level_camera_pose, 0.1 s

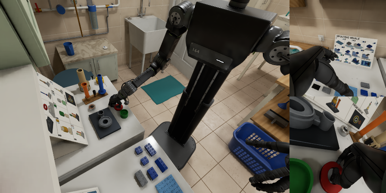R -137 733 596, 0 100 0, -100 0 7, 4, tips 14 26 90, 16 48 92, 5 37 55, -8 36 48, -18 34 44. L 292 324 122, -59 77 25, 38 -1 92, 81, tips 13 10 103, 18 -89 104, 3 -90 105, -11 -90 102, -24 -88 86. Base. Camera 1581, 6 71 70, 100 -9 0
R466683399500600500400500507004t500500500i500500500m500500500r500500500l500500500 L573581280441577525538499592081t500500500i500500500m500500500r500500500l500500500 B500500500

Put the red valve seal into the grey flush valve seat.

R466681399500600500400500507000t500504498i501495498
